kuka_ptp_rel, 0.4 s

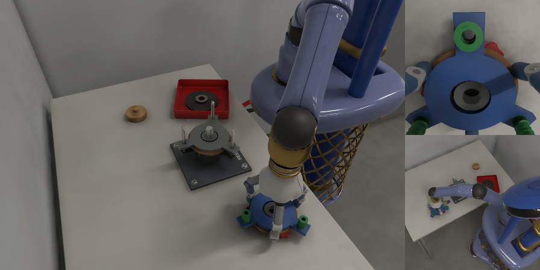R joints -60 43 -12 81 10 56 -76, 390 432 27, 0 0 -100, -52 85 0, 99, tips 0 -59 147, 49 29 147, -49 27 147. Torso joints 499. Camera 673 758 647, -25 -68 -69, -94 35 -1

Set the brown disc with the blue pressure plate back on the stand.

PTP_REL {A1 -1.11, A2 -1.84, A3 -1.72, A4 -1.05, A5 0.64, A6 3.09, A7 -0.34}
GRIP(84.0)
SET_index({index_x 0.5, index_y -0.9, index_z -0.1})
